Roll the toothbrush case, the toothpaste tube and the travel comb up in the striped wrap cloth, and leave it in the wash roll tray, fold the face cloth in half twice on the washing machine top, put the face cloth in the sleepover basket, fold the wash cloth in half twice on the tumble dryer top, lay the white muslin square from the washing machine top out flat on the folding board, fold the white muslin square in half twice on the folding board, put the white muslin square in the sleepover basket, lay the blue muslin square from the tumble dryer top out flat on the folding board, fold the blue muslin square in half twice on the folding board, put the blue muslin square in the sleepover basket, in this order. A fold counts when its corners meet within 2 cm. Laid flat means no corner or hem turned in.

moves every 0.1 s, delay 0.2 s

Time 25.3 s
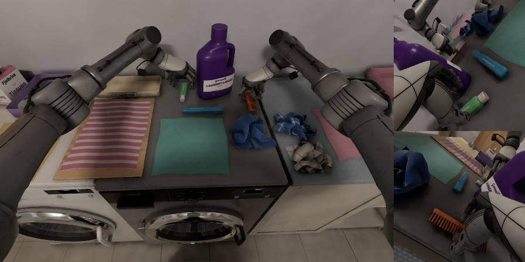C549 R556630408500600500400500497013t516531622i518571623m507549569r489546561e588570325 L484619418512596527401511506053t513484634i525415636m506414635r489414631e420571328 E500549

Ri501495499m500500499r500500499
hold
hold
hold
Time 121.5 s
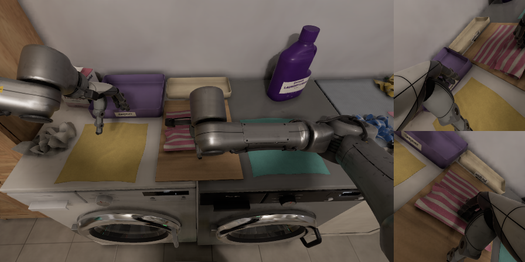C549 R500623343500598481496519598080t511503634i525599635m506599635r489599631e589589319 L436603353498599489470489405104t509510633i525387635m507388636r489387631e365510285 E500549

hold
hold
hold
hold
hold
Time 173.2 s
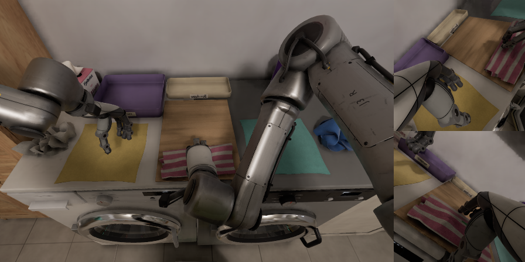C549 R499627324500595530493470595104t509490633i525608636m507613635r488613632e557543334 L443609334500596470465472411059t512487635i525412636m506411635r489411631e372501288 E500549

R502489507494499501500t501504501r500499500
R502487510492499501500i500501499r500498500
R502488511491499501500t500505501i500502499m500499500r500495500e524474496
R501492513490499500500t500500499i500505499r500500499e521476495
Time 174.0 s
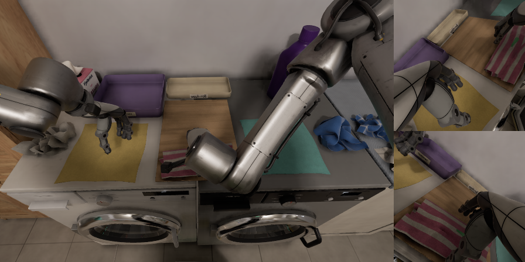C549 R499622332500600509491491599096t510496634i525608636m507607635r489608631e569529332 L443608334500596470465472410059t512487635i525412636m506411635r489411631e372501288 E500549

R501510503i500497499r500499500
R501513500i500497500
R501514499500500500500i500498500
R501508500
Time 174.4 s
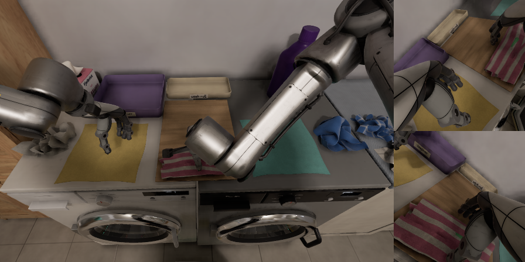C549 R499625335501600500491500600088t510500634i525604635m507603635r489604631e574527331 L442609334500596470465472410059t512487635i525412636m506411635r489411631e372501288 E500549

hold
hold
hold
hold
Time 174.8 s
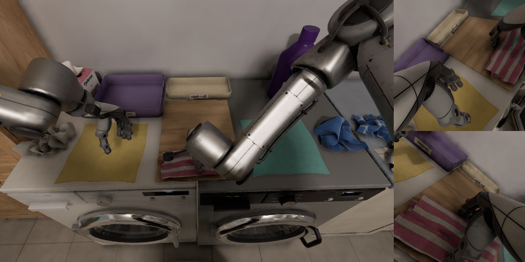C549 R499628335501600500491500600087t510500634i525602635m507603635r489604631e573531332 L442609334500596470465472411059t512487635i525412636m506411635r489411631e372501288 E500549

R501501499
R502502498
R502502498500500501500
R501502498
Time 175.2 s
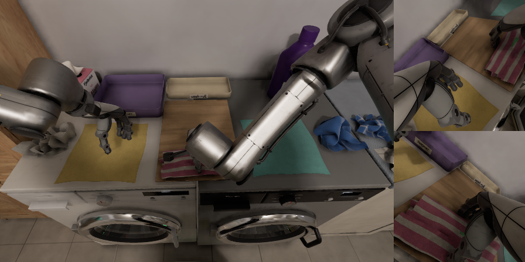C549 R499629335501600500491500600087t510500634i525602635m507603635r489604631e573531332 L443609334500596470465472410059t512487635i525412636m506411635r489411631e372501288 E500549

R501503499
R501503499
hold
R501500498
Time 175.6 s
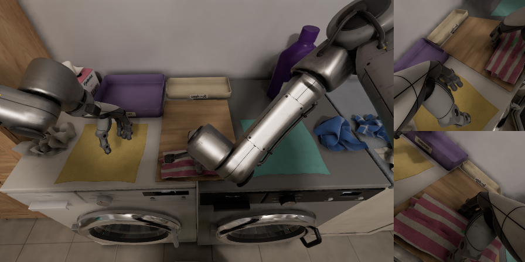C549 R499630335500600500491500600087t510500634i525602635m507603635r489604631e574533332 L442609334500596470465472411059t512487635i525412636m506411635r489411631e372501288 E500549

hold
R501500499
hold
Rt501504500i500496500m500496500r500497500
Rt500505500i500497500m500499500r500493500
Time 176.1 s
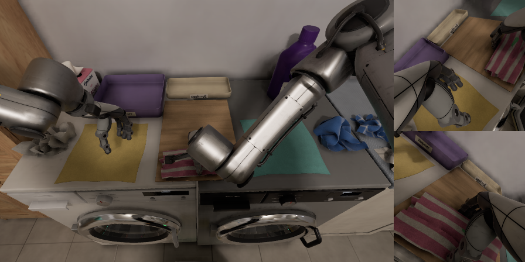C549 R499630335500600500491500600087t510500634i525602635m507603635r489604631e574534332 L442609334500596470465472411059t512487635i525412636m506411635r489411631e372501288 E500549

Rt500512501i500493501m500497500r500493500
Rt501518500i500490501m500494500r500494500
Rt501518500i500490500
Rt500515499i499491500m500494500r500495500
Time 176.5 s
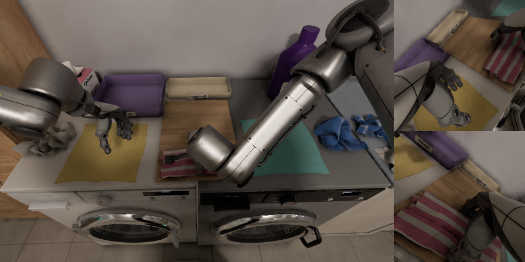C549 R499630335500600500491500600076t511506634i525597636m506600635r489598631e574534332 L442609334500596470465472411059t512487635i525412636m506411635r489411631e372501288 E500549

Rt500513498i499490499m500491499r500494500
Rt500507498i500492499m500492499r500491500
Rt500508499i500491499m500493500r500491500
Rt500506499m500495500r500492500
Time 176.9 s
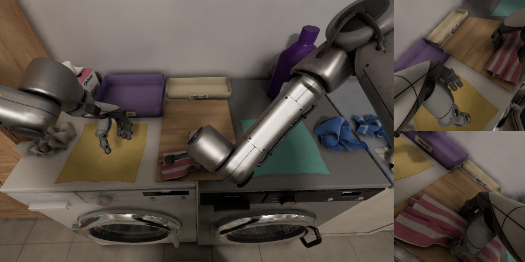C549 R499630335500600500491500600054t514520634i524589636m506590635r489591631e574534332 L442609334500596470465472410059t512487635i525412636m506411635r489411631e372501288 E500549

Rt500512499i500490499m500494500
Rt501515498i500490499m500494499r500494500
Rt501516498i499490499m500494500r500497499
Rt501516497i499490499m500494499r500497499
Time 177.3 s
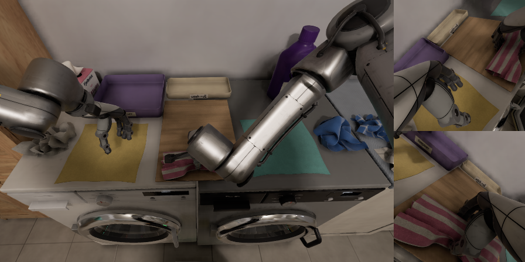C549 R499630335500600500491500600051t513519634i525585635m506586635r489586632e574533332 L442609334500596470465472411059t512487635i525412636m506411635r489411631e372501288 E500549

Rt501514498i499491499m500494500r500497500
Rt500512498i500491499m500495500r500498500
Rt500512498m500495500r500498500
Rt500513497i500491498m500495499r500498500
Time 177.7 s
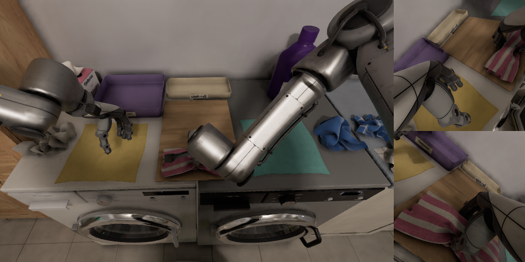C548 R499629335500600500490500600036t515528633i524579635m506580635r489581631e574533332 L442609334500596470465472410059t512487635i525412636m506411635r489411631e372501288 E500549

R502504499501500500500t501513497i499491498m500494499
Rt501514497r500498500
Rt501514497r500498500
Rt501514497i500491499
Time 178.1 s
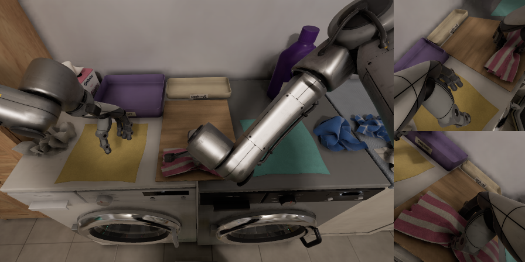C549 R499629335500600500490500600034t515528633i525577635m507578635r489579631e574533332 L442609334500596470465472410059t512487635i525412636m506411635r489411631e372501288 E500549

Rt501514497r500498500
Rt501514497m500495499
Rt501515497i499491498
Rt501515497m500495499r500498500
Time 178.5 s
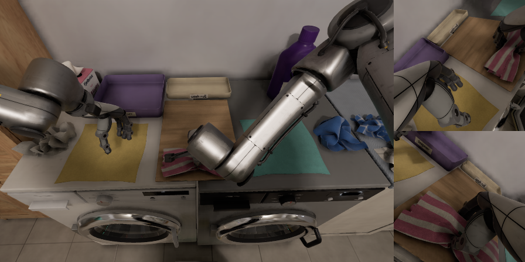C549 R499629335500600500490500600033t515528633i525576635m507578635r489579631e574533332 L442609334500596470465472410059t512487635i525412636m506411635r489411631e372501288 E500549

R501503499t501515497
R501500499t501515496i499491498m500494499r500497499
R502497499t501513497i499491498
R502494499500500500500t501513497e501492499
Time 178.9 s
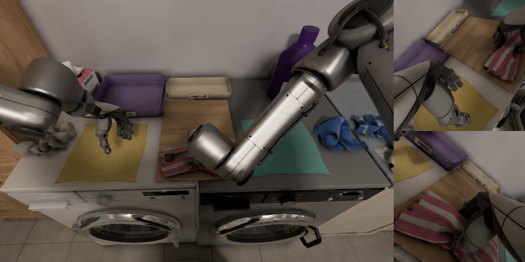C549 R499629335500600500491500600029t515531633i525575635m507577635r489578631e574533332 L442609334500596470465472410059t512487635i525412636m506411635r489411631e372501288 E500549

R501492501499501500500t500510498i500493499r500499500
R501492504497501500500t500503500i500496500m500497500
R501493506496501500500t499500500
R501493507496501500500t499500500i500498500m500498500
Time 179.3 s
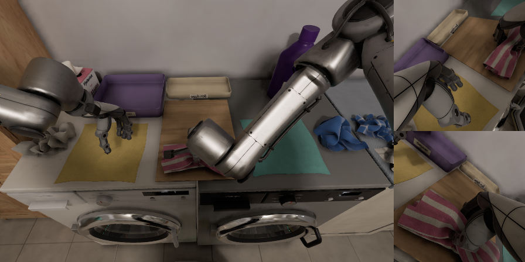C549 R499626335500600499491501600020t516536632i524571634m507573635r489576631e574530332 L442608334500596470465472410059t512487635i525412636m506411635r489411631e372501288 E500549

R501493507496501500500t500503499i500497499m500497499
R501494507495502500500t500504499i500496499
R501495508495502500500t500505499
R501496508495501500500t500506499i500496500m499498500
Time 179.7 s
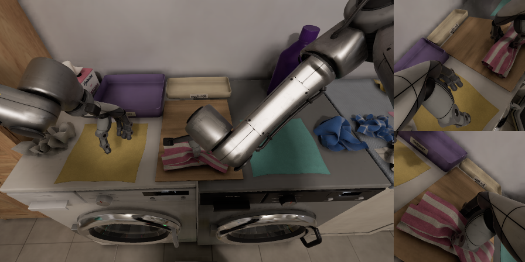C549 R499624338500600492493508599019t516535633i525569634m507571635r489576631e576526330 L442608334500596470465472411059t512487635i525412636m506411635r489411631e372501288 E500549

R501496509495501500500t500507498i499496499r500499500
R501496509495501500500t500508498i499495499m500497500
R500496507496501500500t500509497i499494498m500496499
R500497503t500510497i500494499r500499500
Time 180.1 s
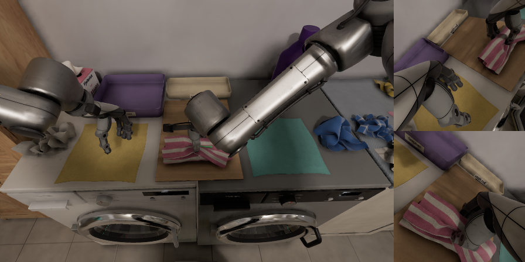C549 R499623342500599484495516599015t517538632i524567634m506570635r489575631e577523330 L442608334500596470465472411059t512487635i525412636m506411635r489411631e372501288 E500549

Rt500510497i500494499m500497499
Rt500510497m500497499r500499500
Rt500510497i499494498m500496499
Rt500510497i499493498r500499500
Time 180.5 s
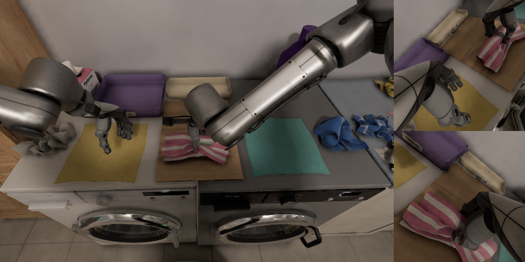C549 R499622343500598481496519598011t517539632i525566634m506568634r489575631e578522329 L442608334500596470465472411059t512487635i525412636m506411635r489411631e372501287 E500549

Rt500511497
Rt500511496r500499500
Rt500511496
Rt501511496m500496499r500498500
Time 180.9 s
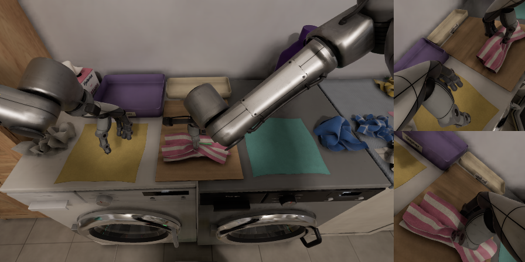C549 R499622343500598481496519598011t517539633i525565634m506567634r489574631e578522329 L442608334500596470465472411059t512487635i525412636m506411635r489411631e372501287 E500549

R501498504496500500500t500511496e498494499
R501497510491501500500t500511496
R501496513488501500500t500511496r500498500
R501496513488501499500t500511496
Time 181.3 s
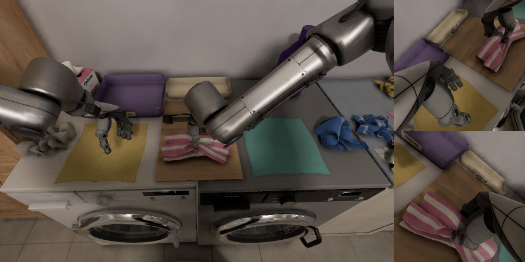C549 R499622345500597477496523597011t517539633i525565634m507567635r489573631e577521329 L442608334500596470465472411059t512487635i525412636m506411635r489411631e372501288 E500549

R501495514488501499500t500511496
R501496514488501500500t500511497r500498499
R501498513488501500500t500511497
R501500512488500500500t500511496
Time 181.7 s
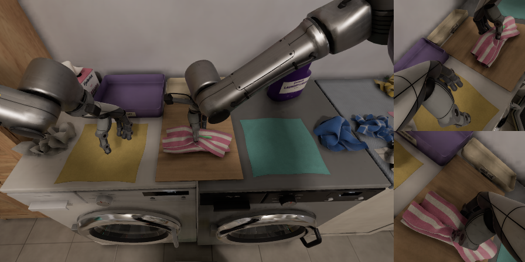C549 R499621350500592460498540592011t517539632i525565634m507567635r489573631e576517328 L443609334500596470465472411059t512487635i525412636m506411635r489411631e372501288 E500549

R500500512488500500500t501512496i499493498
R501501512488500500500t501512496
R501501512488500500500t501512496r500499500
R501502512488501500500t501512496
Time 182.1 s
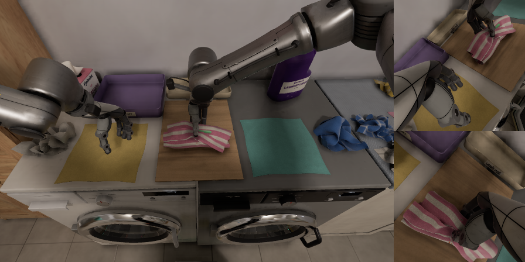C549 R499621355500583444498556583010t517539633i524565634m507567635r489572631e573520330 L443609334500596470465472410059t512487635i525412636m506411635r489411631e372501287 E500549

R501503512488501499500t501512496
R501504511489500499500t501512496
R501505511491500500500t501511496
R501506511492500500500t501511496
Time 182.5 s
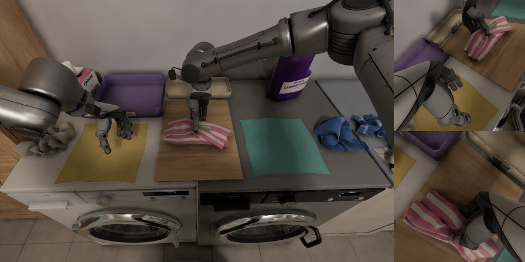C549 R499622360500571429499571571010t517540633i524565634m507567635r489573631e569528332 L443609334500596470465472410059t512487635i525412636m506411635r489411631e372501287 E500549

R500504508494500500500t500511496e484514502
Rt500511496
Rt500511496
Rt500511496
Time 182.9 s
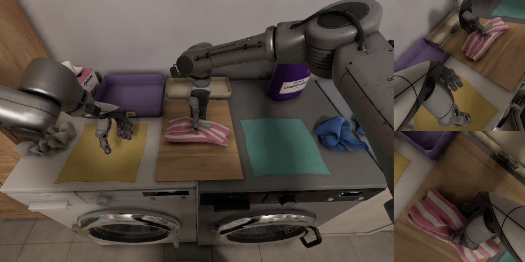C549 R499624363500563422499578563010t517540632i524565634m507566634r489572631e564536333 L443609334500596470465472410059t512487635i525412636m506411635r489411631e372501287 E500549

Rt500511496
Rt500511496
R501500499t500511496
R501501499t500511496
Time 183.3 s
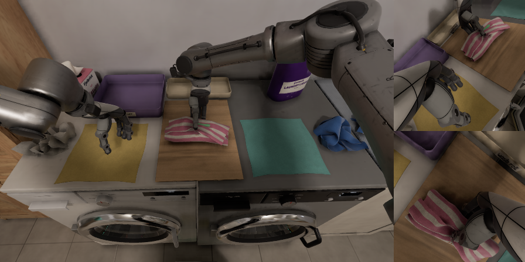C549 R499624364500563422499578563010t517540632i524565634m507566634r489572631e563536333 L443609334500596470465472410059t512487635i525412636m506411635r489411631e372501287 E500549

R502501499500499501500t500511496
R502501499t500511496
R501501499t500511496
R501502499t500511497
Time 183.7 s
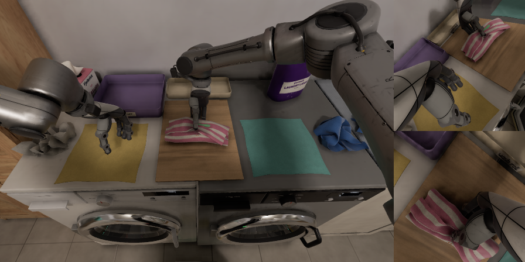C549 R499625364500563422498578563010t517540632i524565634m507566634r489572631e563536333 L443609334500596470465472411059t512487635i525412636m506411635r489411631e372501287 E500549

Rt500511497
Rt500511496m500497499r500499500
Rt501512496m500496499
Rt501512496
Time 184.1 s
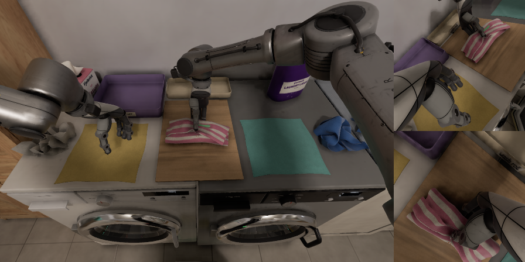C549 R499626364500563422498578563010t517540633i524565635m507566634r489572631e563537333 L443609334500596470465472411059t512487635i525412636m506411635r489411631e372501287 E500549

Rt501512496r500498500
Rt501512496i499492498
Rt501512496
Rt501512496r500498499
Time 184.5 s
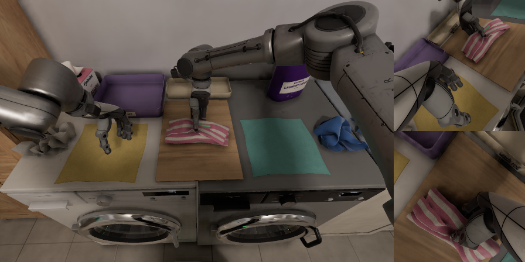C549 R499626364500563422498578563009t517540633i524565635m507566635r489571631e563537333 L443609334500596470465472411059t512487635i525412636m506411635r489411631e372501287 E500549

Rt501512496
Rt501512496
Rt501512496r500499500
Rt501512496
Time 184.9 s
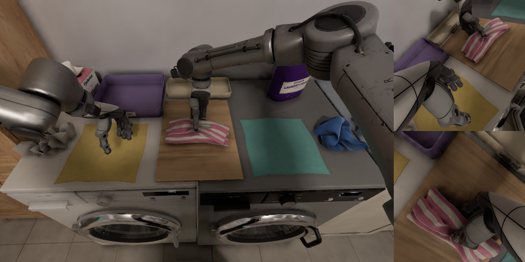C549 R499626364500563422498578563010t517540633i524565635m507566635r489571631e563537333 L443609334500596470465472411059t512487635i525412636m506411635r489411631e372501287 E500549

R501498499t500510497i499493498
R501497499t500507498i500495499m500498500
R501497500t500506499
R502497500t500503499i500498499m499500500
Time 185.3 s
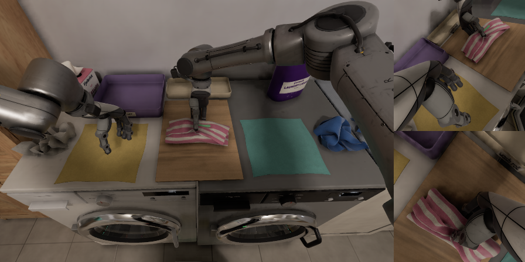C549 R499626364500563422498578563010t517539633i524565635m507566635r489571631e563537333 L443609334500596470465472411059t512487635i525412636m506411635r489411631e372501287 E500549

R501497499501500500500t499499500i500501500m500501500r500498500
R501496500t499492500i500506500m500505500r500501500
R501496501502500500500t499495501i500502500m500502500r500498500
R501496502504500500500t499493501i500505500m500504500r500502500
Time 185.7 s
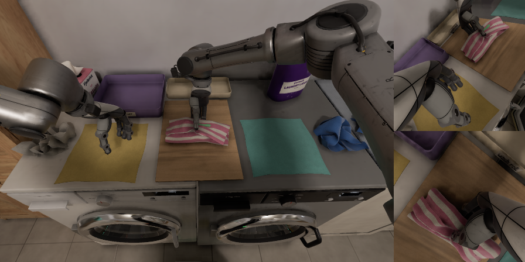C549 R499625364500563423498577563013t516537634i525567635m506567635r489570631e564536333 L443609334500596470465472411059t512487635i525412636m506411635r489411631e372501287 E500549

R501497502505500500500t499497500i500502500m500502500
R501496503506500500500t499495500i500505500m500505500r500505500
R501496504507500500500t500499500i500501500m500501500r500501500
R501496504508500500500t499496500i500503500m500503500r500503500
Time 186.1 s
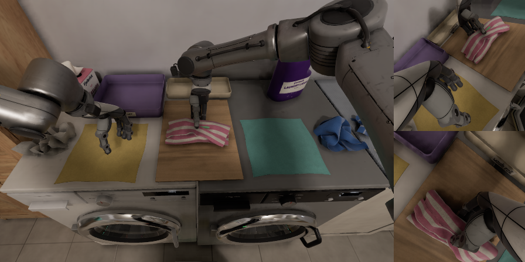C549 R500624365500567426498574567026t515530634i525572635m507572635r489572631e564534333 L443609334500596470465472411059t512487635i525412636m506411635r489411631e372501287 E500549

R501496504508500500500t500498500i500501500m500501500r500501500
R501496504508500500500t499495500i500504500m500505500r500505500
R501497504507500500500t499493500i500507500m500507500r500507500
R501498502505500501500t498491500i500510500m500509500r500510500
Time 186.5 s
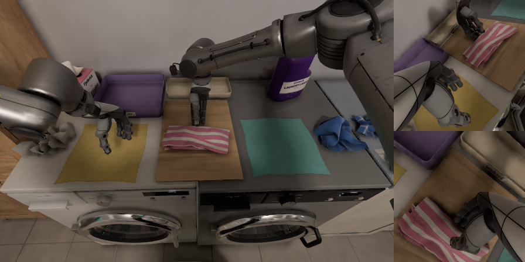C549 R500623368500575434498566575032t515527634i525575635m507575635r489575631e566531333 L443609334500596470465472411059t512487635i525412636m506411635r489411631e372501287 E500549

Rt498490500i500511500m500510500r500511500
hold
hold
Rt500498500r500501500
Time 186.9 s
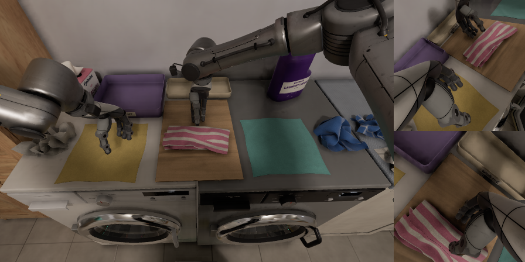C549 R500622370500579439498561579055t513516634i525587635m507586636r489587631e567529332 L443609334500596470465472411059t512487635i525412636m506411635r489411631e372501287 E500549

R502498499i500499500r500499500 L502499500i500499500r500499500
R505493498504500500500t499497500i500503500m500503500r500503500 L509499505502499500500t499504499i500496500m500496500r500496500e503506509
R507487496509499500500t500499500i500501500m500501500r500501500 L516500511503498500500t500501499i500499500m500499500r500499500e505513516
R508484494511499501500t499496500i500504500m500504500r500504500e512476493 L520500514503498501500t499504500i500497500m500496500r500497500e505515519
R510484493511499501500t500498500i500501500m500502500r500501500 L520500515504498501500t500502500i500499500m500499500e507516520
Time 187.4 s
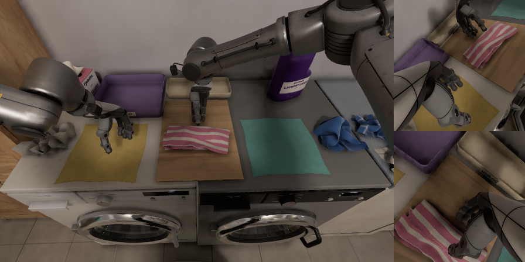C549 R500622370500580440498560580060t512513634i525589635m507589635r489589631e569527332 L444609335500596471466473410061t512488634i525410636m506411635r489410631e372502289 E500549

R511486491511498501500t499495500i500505500m500505500r500504500 L520500515504498500500t499505500i500495500m500495500r500495500e509511519
R513489489512497501500t500498500i500502500m500502500r500502500 L520500515504498500500t500501500i500498500m500498500r500498500
R516492485512496502500t499496500i500505500m500504500r500505500 L520500515504498500500t499504500i500496500m500496500r500496500
R519493481511494502500i500502500m500502500r500503500 L520500515504498500500t500502500i500499500m500499500r500499500
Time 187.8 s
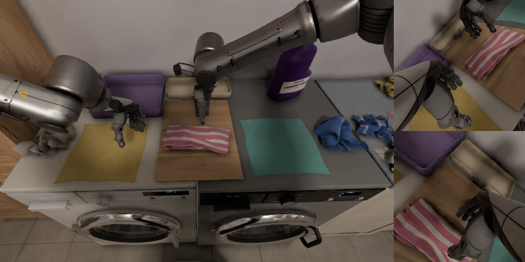C549 R504615368500589455496545589067t512509634i525592635m507593635r489593631e575516328 L452609342500597476469477408068t512491634i525407636m507407635r489406631e375507296 E500549

R520495479511493502500t499495499i500505500m500505500r500505500 L520500514504498500500t499505500i500495500m500495500r500495500
R520495479511494502500t500497499i500502500m500503500r500502500 L520500514504498500500t500502500i500498500m500498500r500498500
R520495478511494502500t499495500i500505500m500505500r500505500 L520500515504498501500t499504500i500495500m500495500r500495500
R518496480510494502500t499493500i500507500m500507500r500507500 L519500514504498501500t499506500i500494500m500494500r500494500
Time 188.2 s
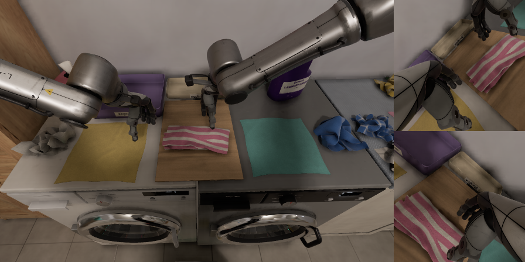C549 R511613362501596471487528595076t511505634i525597635m507597635r489598631e587512323 L460609349500598481472481406075t511495634i525404636m507403635r489403631e381509304 E500549

R512497487506496502500t499491500i500510500m500509500r500510500 L512500508t499509500i500491500m500491500r500491500
Rt499490499m500510500r500509500 L504499502t498510499i499493500m500490500r500490500
Rm500508499r500507500 Lt499508499i500493499m500492500
Ri500504500m500504500 Li500495499m500495500r500495500
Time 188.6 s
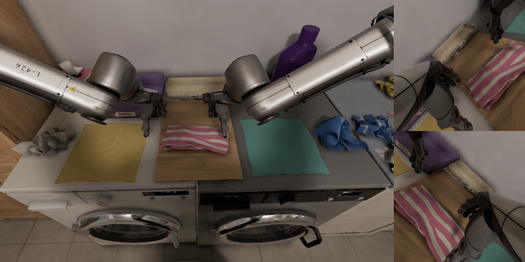C549 R517611355500599486479514597093t510497634i525606635m507605636r489606632e599514319 L466610355499599485474485405091t510502634i525395636m507396635r489395631e387511310 E500549

Lr500498500
hold
R502502497500499500500t500501501i500499501m500499500r500499500 L506503495t501496501i500504501m500504500r500504500
R505507493500497500500 L516508489499502499500t500493502i500505501m500501500e512507511
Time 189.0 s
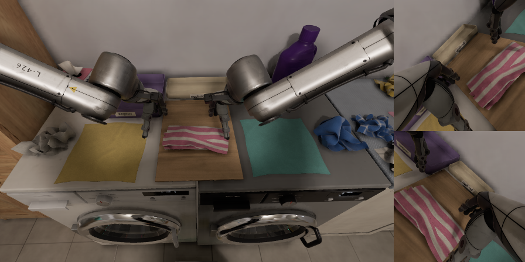C549 R518611355500599485479515597104t509490633i525612635m507613635r489613632e600514319 L467610355500599485474485405104t509510633i525387635m507388635r489387631e388511310 E500549

R507511491500495501500t500502501i500498501m500498500r500498500 L524512484499503499500t500497501i500502501r500501500e515509515
R508512491500495501500 L526513482499503499500t501497500i500503500m500503500r500502500e516512516
R508511491500495501500t500502500i500498500m500497500r500498500 L526513482499503499500i500504500m500505500r500505500e517514516
R507511490500495501500t500502501m500499500 L526513481499504499500t500498499
